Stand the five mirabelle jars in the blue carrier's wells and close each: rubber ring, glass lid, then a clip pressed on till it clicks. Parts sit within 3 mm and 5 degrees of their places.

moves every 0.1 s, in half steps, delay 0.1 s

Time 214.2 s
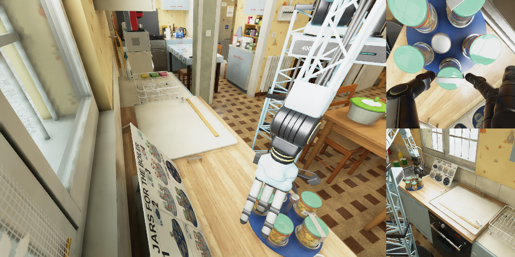C535 R564628331500600500445500417070t500452675i530622660m500545677r470617663e598453366

R500496500i500503497
R500484500i500504496r500503498
R501466502
R494446507
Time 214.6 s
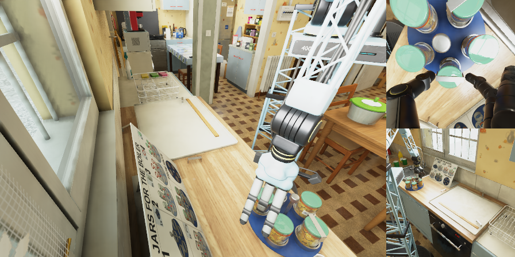C535 R564626331500600500445500417071t500452675i530621660m500545678r470624657e599452367

R484438518502496499500t500498501i500505496m500503501
R459454541502474499500
R440482565502450499500i500503497
R434502568500438500500t500499500m500501500
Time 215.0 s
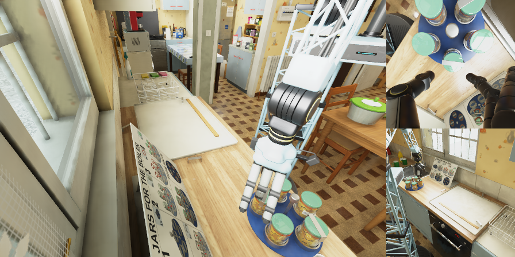C535 R559615338500600500456500410075t500450676i530625657m500548678r470625657e597442372

R442506560500434500500
R453508550500432500500
R457508546500432500500
R456510544500432500500
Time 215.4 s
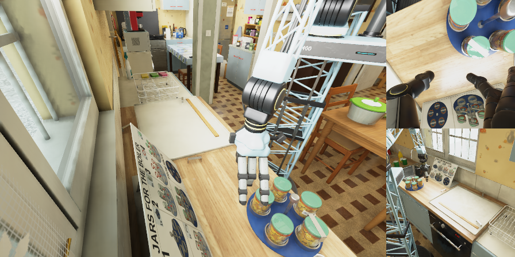C535 R547617350500600500505500400076t500449676i530625657m500548678r470625657e581441384

R456510544500434500500
R460510543500434500500
R462510542500434500500
R462510542500432500500
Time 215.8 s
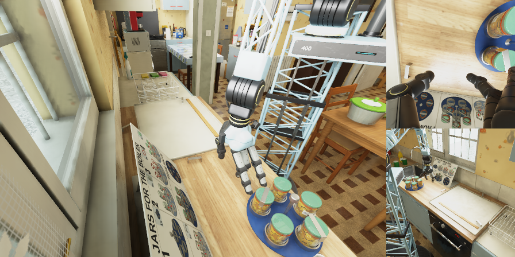C535 R538619360499600500553500415076t500449676i530625657m500548678r470625657e569443395

R460512543500432500500
R459514541500434500500
R459514541500434500500
R456514544500434500500
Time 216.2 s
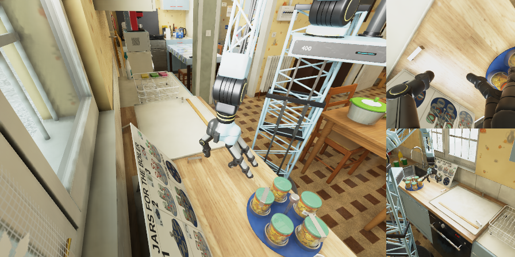C535 R530621369499600500588501452076t500449676i530625657m500548678r470625657e558446407

R454516549500434500500
R450522554499434498500e449528572
R443526559499436498500e449534576
R441532562500450500500e451540575
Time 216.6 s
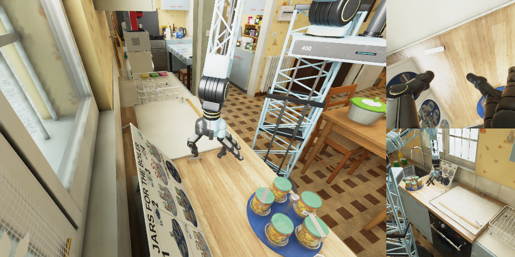C535 R519625380500600500600500500076t500449676i530625657m500548678r470625657e547451421

R443536559498468501500e459540565
R459536541498486501500e472538539
R478532523e483530516
R493520508
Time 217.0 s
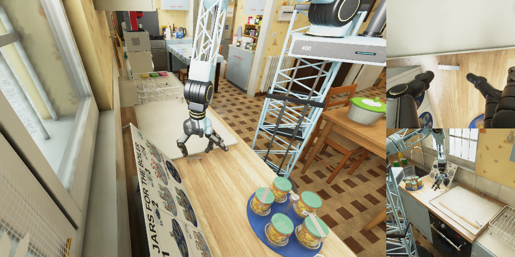C535 R509633391500600500598500522076t500449676i530625657m500548678r470625657e539459435

R499510503
hold
hold
hold
R500518500
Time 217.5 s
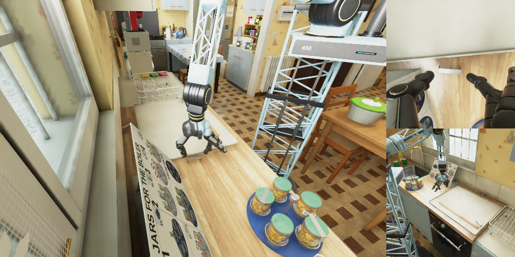C535 R508635392500600500598500521076t500449676i530625657m500548678r470625657e538462435

R498534501500502500500
R497540499
R497534499
R500526500
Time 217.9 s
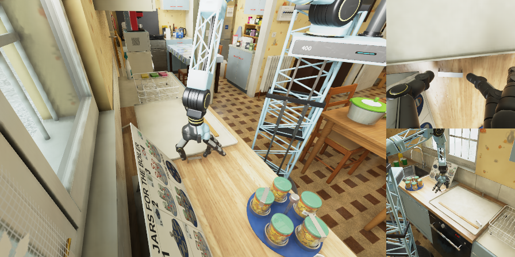C535 R508641392500600500598500520076t500449676i530625657m500548678r470625657e537467434

R500518500
R501510502
hold
Rt500504497m500496497
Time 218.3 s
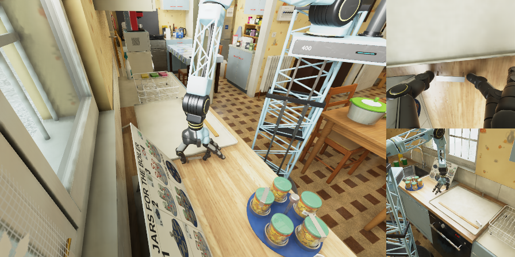C535 R508645392500600500598500520076t500449676i530625657m500548678r470625657e536470433

Rt500507492m500493492
Rt500508490
Rt500505493m500496493
Rt500504494m500498496
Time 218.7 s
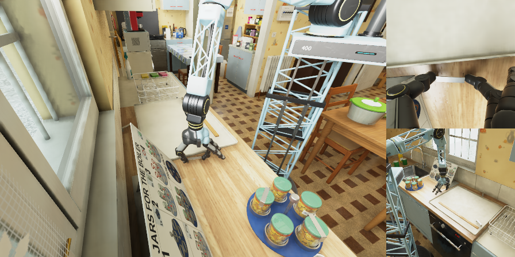C535 R508645392500600500598500520063t500456670i530625657m500541672r470625657e536471433

Rt500503501i500498502m500493500r500499501
Rt500507502i500493506m500487500r500495504
Rt500510502i500493506m500481498r500493506
R502494499t500511500i500492506r500493506
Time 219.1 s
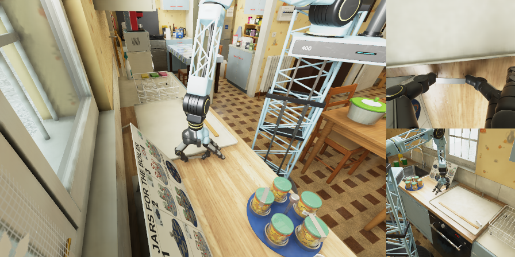C535 R508645392500600500598500520060t500458667i530623659m500540670r470623658e536471433

R502486499t500512496i500492506m500483494r500492506
R500476500i500492506r500492506
R500464500i500492505r500492506
R500468500i500492505r500492505
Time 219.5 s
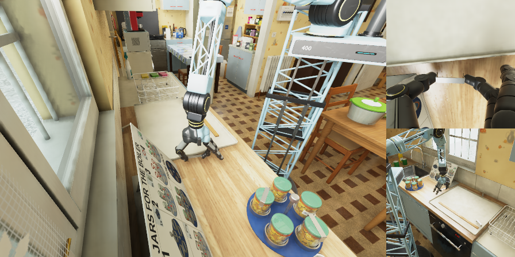C535 R508642392500600500598500520058t500458669i530613666m500539670r470613666e536468433

R500482500i500492505r500493504
Ri500492505r500497502
Ri500492505r500495503
hold
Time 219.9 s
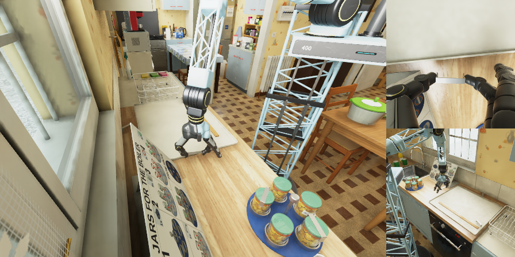C535 R508638392500600500598500520058t500458668i530603672m500539670r470606671e537464434

R508490494i500497501r500497501
R522470486r500498501
R548456469500502500500
R579452451500506500500i500497501r500496502
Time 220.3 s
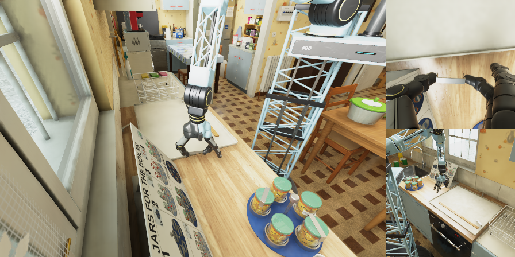C535 R510636390500600500598500520058t500458668i530597675m500539670r470602673e538462433

R599456437502510499500r500498501
R605460432502514499500
R607464431502516499500r500498500
R608468433502518499500
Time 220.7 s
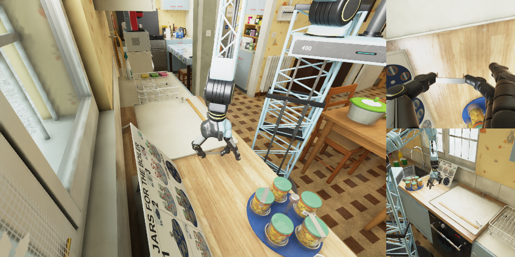C535 R529626377500600500599500513058t500458668i530595676m500539670r470599675e549449418

R609470430502520499500
R609472430500522500500r500497501
R609474430500522500500
R607474431502520499500
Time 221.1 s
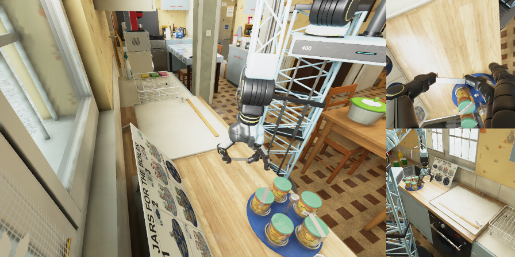C535 R552619362499600500600501498058t500458668i530595676m500539670r470596675e566441400

R609478430501520497500
R608480428499518498500
R609484430500516500500
R611490429502516499500
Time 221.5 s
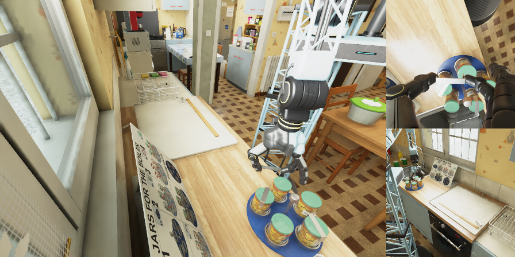C535 R575615347500600500598500483058t500458668i530595676m500539670r470595676e584436385

R603498433500512500500
R590508441500506500500
R567520458e558520458
R537530476e535528466
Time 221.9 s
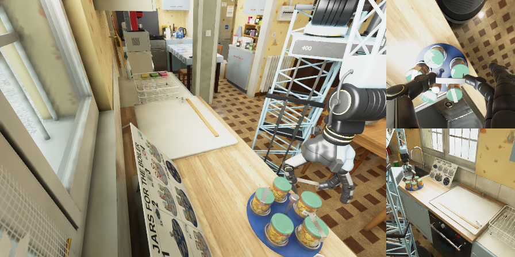C535 R597614332500600500597500474058t500458668i530595676m500539670r470594676e601436374

R515528489e512524479
R503516497e500514491
R498506501e497506499
Re498500501
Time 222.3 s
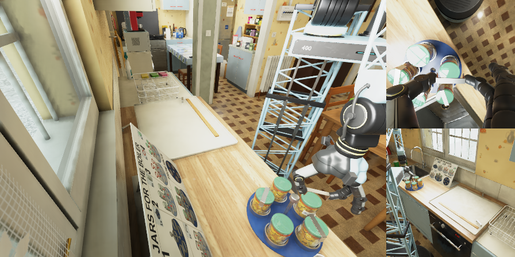C535 R602619329500600501597500474058t500458668i530595676m500539670r470594676e606441368

hold
R500500500500502500500
hold
hold
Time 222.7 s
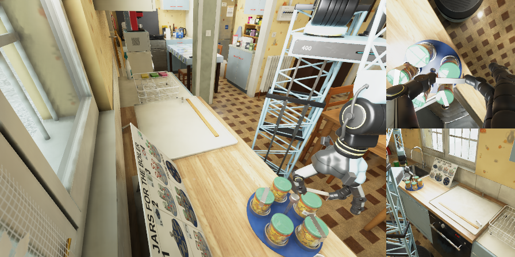C535 R602620329500600500596500473058t500458668i530595676m500539670r470594676e606441368

R496510500
R494522501
R496528500
R500528500
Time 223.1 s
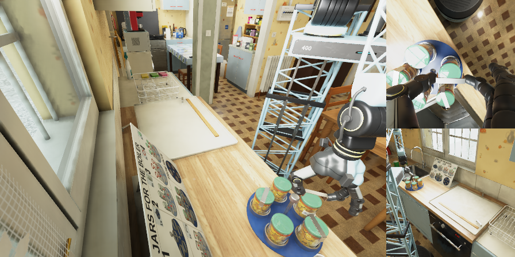C535 R601622329500600500596500473058t500458668i530595676m500539670r470594676e606443367

R501526502
R500522500
R500520500
R500518500498500501500
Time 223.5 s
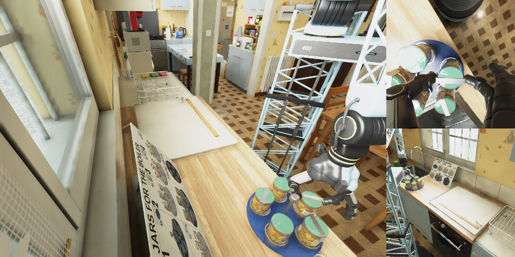C535 R601627329500600501596500473058t500458668i530595676m500539670r470594676e605448365

R500506500
R500498500
R500494500
R500490500
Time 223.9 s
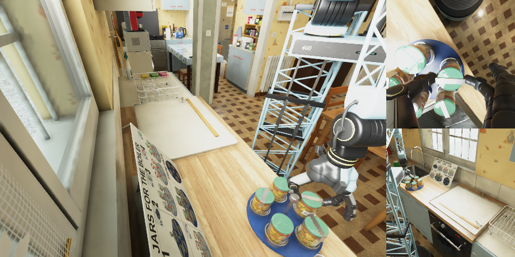C535 R601628329500600500596500473058t500458668i530595676m500539668r470594676e605448365

R500486500
R500486500
R498490501
hold
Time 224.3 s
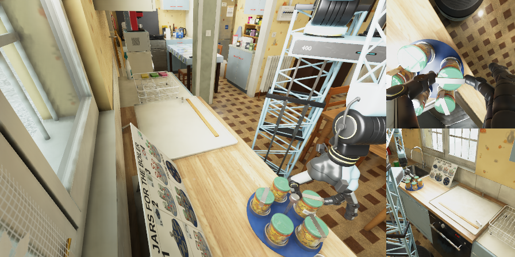C535 R601626329500600500596500473058t500458668i530595676m500539669r470594676e606447365

hold
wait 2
R503506501
R503514501
R503512501
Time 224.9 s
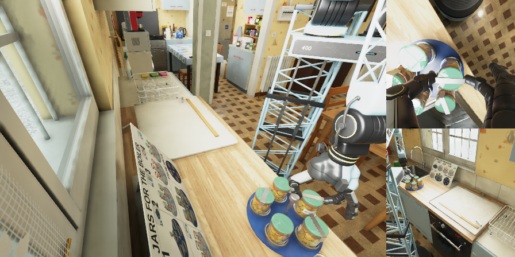C535 R601627329500600500596500473058t500458668i530595676m500539669r470594676e606447365

R500504500t500509498m500488498
R500500500t500503500m500496500
Rt500500501m500500501
Rt500499501m500501501
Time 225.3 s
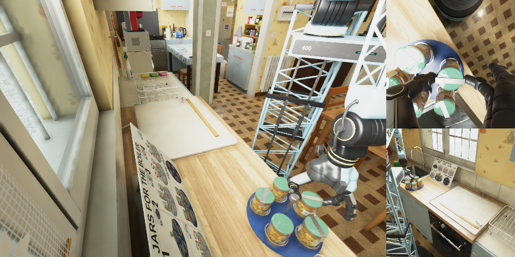C535 R602628329500600500596500473059t500457668i530595676m500539669r470594676e606448365

Rt500501501m500501502
Rt500500503m500501503
Rt500499505m500503506
Rt500498507m500503506
Rt500497506
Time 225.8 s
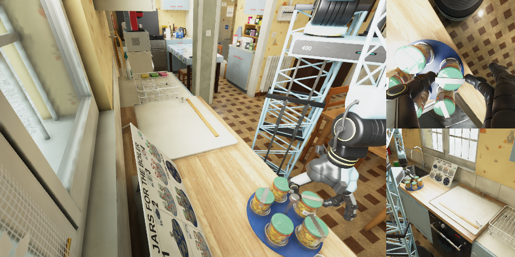C535 R602628329500600500596500473066t500455673i530595676m500543674r470594676e606448365

Rt500498502i500510495r500510495
Ri500517491m500501501r500520489
Ri500517490r500520489
Rt500499499i500516489r500515490
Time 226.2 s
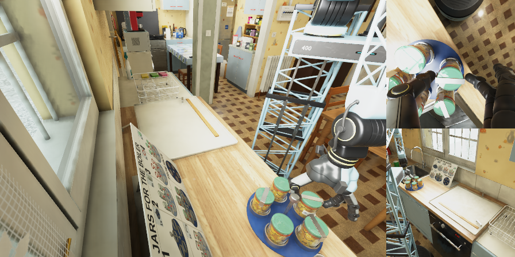C535 R602628329500600500596500473069t500453676i530607670m500545677r470608669e606448365

Ri500514489r500512491
Ri500511492r500509493
R500498500i500507495r500506495
R500486500
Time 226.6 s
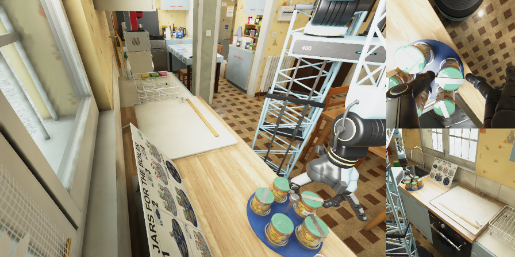C535 R602628329500600500596500473071t500452675i530623658m500546678r470623658e606448365

R501472502i500501499
R498456505r500503497
R495450513
R487456524
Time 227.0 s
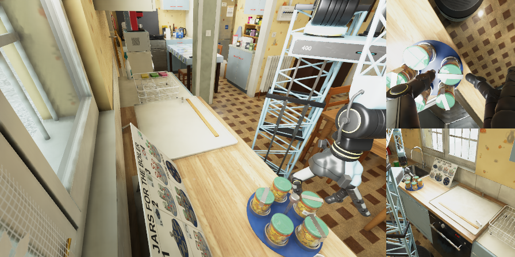C535 R601621329499600500596500473071t500452675i530625657m500546678r470621660e606443367

R480470533r500505496
R481486531
R487494524r500503497
Rr500500499
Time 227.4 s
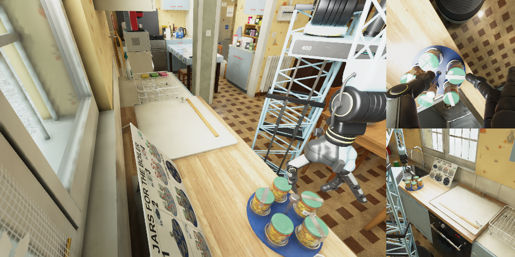C535 R598616336500600500596500473071t500452675i530625657m500546678r470625657e604436372

hold
hold
Rt500498501m500503501r500501500
Rt500488504m500513503r500500501
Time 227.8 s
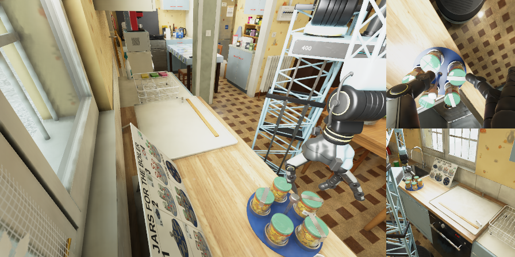C535 R598616336500600500596500473071t500452675i530625657m500546678r470624657e603436373

Rt500471504m500529503r500500501
Rt500461500m500536500
Rt500467497m500531497
Rr500501499
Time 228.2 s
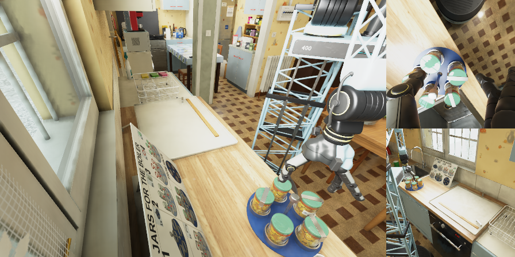C535 R598616336500600500596500473134t500421679i530625657m500578681r470624658e603436373

hold
Rt500496499
Rt500498499
R496494506t500503500m500496500
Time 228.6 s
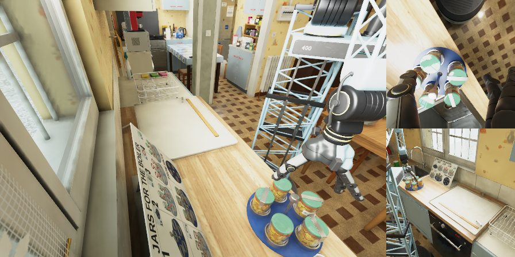C535 R598616336500600500596500473153t500408676i530625657m500590678r470623658e603436373

R491486515t500507500m500493500
R482480533t500509500m500490500
R470484554t500510500m500490500
R456490577t500510500m500490500
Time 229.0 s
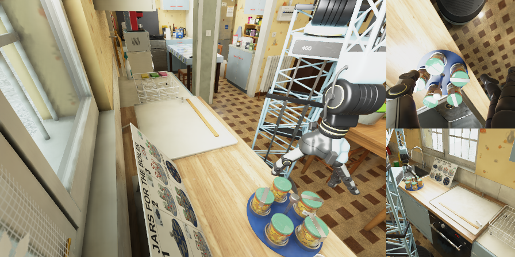C535 R595613341499600500596500473142t500416676i530625657m500581678r470623658e602433375

R446494598502498499500t500508500m500490500
R440496609502496499500t500507499m500489499
R437500612500496500500t500506499m500489500
R437502612500496500500t500507499m500489500
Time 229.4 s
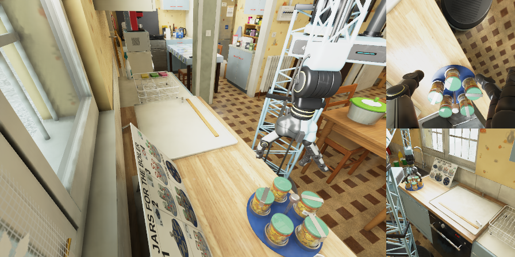C535 R583612362500600500597500475119t500426676i530625657m500567678r470623658e593429384

R438502610500496500500t500507499m500489500
R438504610500496500500t500508500m500488500
R438504610500494500500t500509500m500488500
R439504612502494499500t500509500m500488500
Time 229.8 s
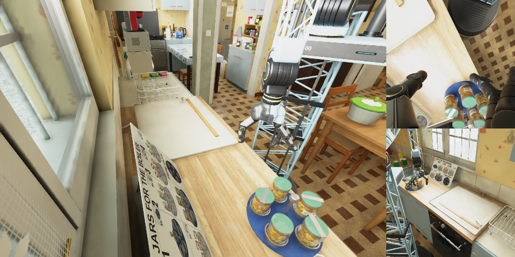C535 R570613386500600500598500479097t500433676i530625657m500554678r470623658e581428395

R438506610502494499500t500509500m500489500
R439506612500494500500t500509500m500489500
R438506610500494500500t500510500m500489500
R440506609500494500500t500510500m500488500
